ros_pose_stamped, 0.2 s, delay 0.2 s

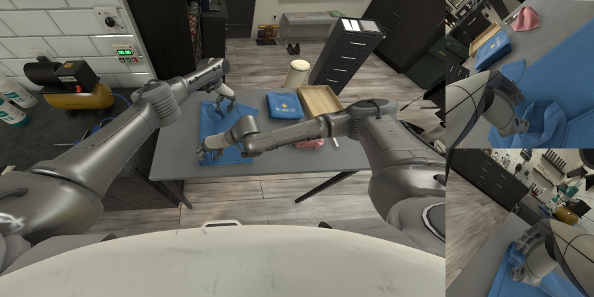R 452 40 28, 0 23 -97, 0 97 23, 37, tips 14 23 134, 25 77 135, 7 77 135, -11 77 131. L 751 -46 32, 0 17 -99, 1 99 17, 37, tips 14 -24 134, 25 -77 135, 6 -76 135, -11 -77 131. Base. Camera 126 -5 611, 54 -3 -84, -5 -100 0
right_pose: {position: {x: 0.4524, y: 0.0400, z: 0.0275}, orientation: {x: -0.001, y: -0.993, z: -0.118, w: 0.001}}
right_gripper: {position: 0.0374}
right_thumb: {thumb_x: 0.0141, thumb_y: 0.0234, thumb_z: 0.1340}
right_index: {index_x: 0.0249, index_y: 0.0774, index_z: 0.1352}
right_middle: {middle_x: 0.0067, middle_y: 0.0766, middle_z: 0.1351}
right_ring: {ring_x: -0.0112, ring_y: 0.0768, ring_z: 0.1311}
left_pose: {position: {x: 0.7511, y: -0.0456, z: 0.0321}, orientation: {x: -0.004, y: -0.996, z: -0.084, w: 0.001}}
left_gripper: {position: 0.0366}
left_thumb: {thumb_x: 0.0142, thumb_y: -0.0239, thumb_z: 0.1340}
left_index: {index_x: 0.0247, index_y: -0.0772, index_z: 0.1353}
left_middle: {middle_x: 0.0064, middle_y: -0.0763, middle_z: 0.1352}
left_ring: {ring_x: -0.0112, ring_y: -0.0768, ring_z: 0.1313}
base: {forward: 0.0000, left: 0.0000, turn_left: 0.000}

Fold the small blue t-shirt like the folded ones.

right_pose: {position: {x: 0.4526, y: 0.0354, z: 0.0287}, orientation: {x: -0.002, y: -0.997, z: -0.079, w: -0.001}}
right_gripper: {position: 0.0356}
right_thumb: {thumb_x: 0.0142, thumb_y: 0.0249, thumb_z: 0.1339}
right_index: {index_x: 0.0248, index_y: 0.0772, index_z: 0.1354}
right_middle: {middle_x: 0.0068, middle_y: 0.0773, middle_z: 0.1346}
right_ring: {ring_x: -0.0112, ring_y: 0.0770, ring_z: 0.1317}
left_pose: {position: {x: 0.7512, y: -0.0507, z: 0.0328}, orientation: {x: -0.004, y: -0.999, z: -0.048, w: 0.000}}
left_gripper: {position: 0.0357}
left_thumb: {thumb_x: 0.0147, thumb_y: -0.0242, thumb_z: 0.1341}
left_index: {index_x: 0.0246, index_y: -0.0767, index_z: 0.1355}
left_middle: {middle_x: 0.0061, middle_y: -0.0763, middle_z: 0.1347}
left_ring: {ring_x: -0.0112, ring_y: -0.0769, ring_z: 0.1312}
